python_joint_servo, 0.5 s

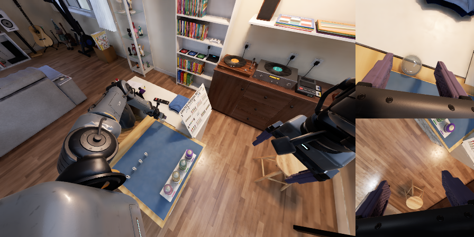R joints 150 -7 -130 86 -43 63 -172, 461 47 1424, 0 0 -100, 0 100 0, 94. L joints 48 72 -120 62 0 -6 -43, 332 732 852, 36 32 -88, 66 -75 0, 76. Torso joints 773. Base. Camera 191 66 1736, 25 53 -81, 91 -42 0
right.servo_j([2.623, -0.121, -2.267, 1.495, -0.758, 1.097, -3.006])
right.gripper.move(0.094)
left.servo_j([0.841, 1.258, -2.094, 1.084, -0.002, -0.112, -0.752])
left.gripper.move(0.076)
torso.move(0.773)
base.move(0.000, 0.000, 0.000)

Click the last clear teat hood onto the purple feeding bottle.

left.servo_j([0.812, 1.224, -2.091, 1.027, 0.014, -0.090, -0.732])
